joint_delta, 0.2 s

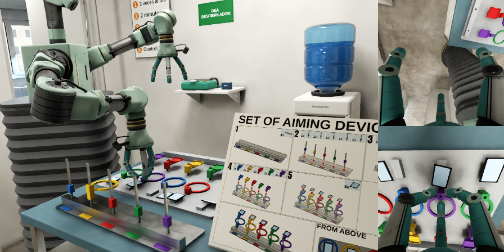R joints 55 71 -74 131 -147 104 97, 344 -349 36, 4 -7 -100, -34 94 -8, 27, tips 0 -21 147, 18 11 146, -19 11 147. L joints 110 23 -89 102 -109 116 -49, 449 64 307, 0 0 -100, 0 -100 0, 142, tips 0 82 147, 71 -41 147, -71 -41 147. Torso joints 426. Base. Camera 455 -1375 407, 4 98 -21, 100 -6 -6

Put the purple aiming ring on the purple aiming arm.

R506499480495498483511499t500500500i501500500m499500500 B500500500
